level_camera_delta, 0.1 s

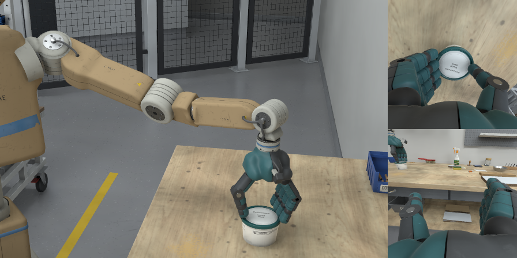R -465 794 799, 99 7 -8, -8 -2 -100, 156, tips 0 -96 181, 43 93 184, 14 93 184, -14 93 184, -43 93 184. L 197 773 1287, 0 100 1, -99 0 -16, 73, tips 0 54 180, 43 -44 184, 14 -44 184, -14 -44 184, -43 -44 184. Camera 868, 1 39 92, 100 -1 0

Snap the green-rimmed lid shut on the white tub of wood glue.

R500500500500500500500 L499498501500500500485t500487499i500505499m500505499r500505499l500505499
